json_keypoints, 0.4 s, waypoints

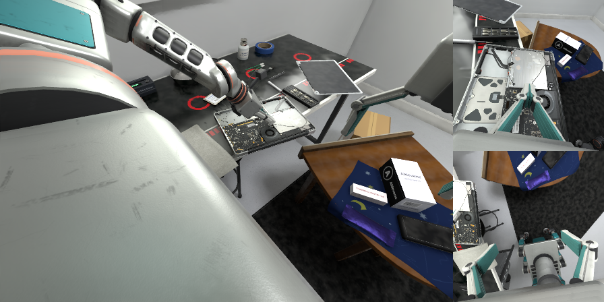R 492 47 254, 0 0 -100, 0 -100 0, 144. L 605 382 40, 64 -28 -72, -40 -92 0, 0. Camera 160 60 511, 38 50 -78, 80 -61 0
{"right": {"points": [492.4, 46.9, 374.1, 492.4, 128.9, 254.2, 492.4, -35.0, 254.1]}, "left": {"points": [528.6, 415.2, 126.5, 601.2, 373.0, 40.2, 609.1, 391.3, 40.2]}}

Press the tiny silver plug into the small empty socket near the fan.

{"right": {"points": [492.8, 47.0, 373.9, 492.7, 129.0, 253.9, 492.7, -34.9, 253.9]}}
